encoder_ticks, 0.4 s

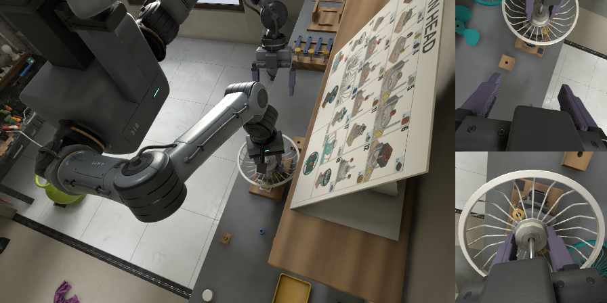R joints 112 8 -110 98 -70 19 65, 446 2 122, 0 0 -100, 90 43 0, 49. L joints 117 66 -103 127 -63 24 79, 413 191 215, 9 -49 -87, -98 -17 0, 94. Torso joints 456. Base. Camera 631 -364 907, -34 40 -85, 91 35 -20
3324,2136,792,3166,1252,2266,2784,49,3382,2805,873,3488,1336,2322,2947,94,456,0,0,2048

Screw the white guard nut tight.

3321,2136,793,3166,1251,2265,3039,42,3381,2805,872,3488,1337,2321,2947,94,457,0,0,2048
